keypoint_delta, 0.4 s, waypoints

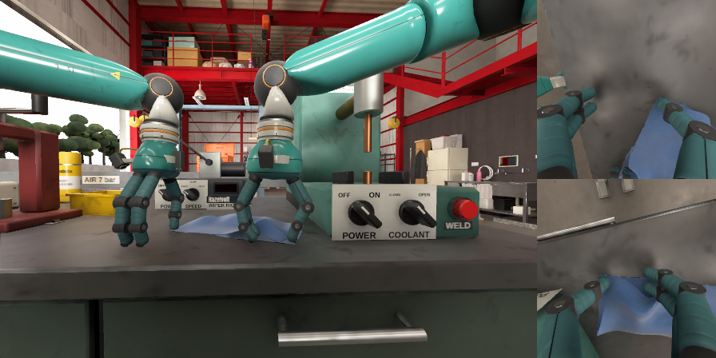R 7 92 296, -3 100 1, -99 -3 12, 46, tips 0 -32 145, 12 31 146, -12 31 147. L -192 89 311, 0 100 -8, 4 8 100, 85, tips 0 52 145, 12 -50 147, -12 -50 147. Camera 930, 0 2 100, 100 0 0

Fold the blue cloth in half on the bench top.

R500505500504501499495500500t500500500i500501500m500500500 L500502502500501502500499493t500500500i500500500m500500500
